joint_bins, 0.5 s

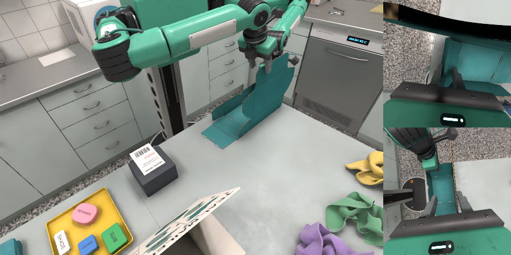R joints 97 17 -86 95 -74 75 -22, 538 86 244, -7 37 -93, 99 17 0, 51. L joints 78 58 -91 125 -104 76 -104, 478 220 59, 11 -13 -99, 12 -98 14, 26. Torso joints 649. Camera 996 -460 625, -64 35 -68, 55 83 -10

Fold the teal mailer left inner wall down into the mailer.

128 128 128 128 128 128 128 118 131 116 121 125 120 151 137 27 128
